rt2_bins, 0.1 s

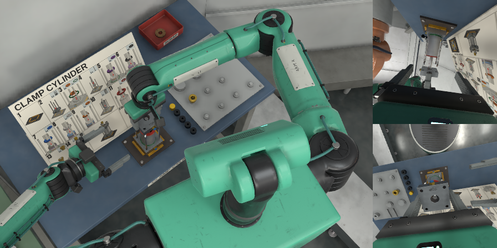R 481 16 177, 0 0 -100, -21 98 0, 70. L 464 134 138, 26 -94 -21, 96 26 0, 110. Base. Camera -90 230 1436, 36 -22 -91, -46 -89 4

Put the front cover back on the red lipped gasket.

0 128 128 126 128 128 128 117 128 128 128 128 128 128 1 128 128 128
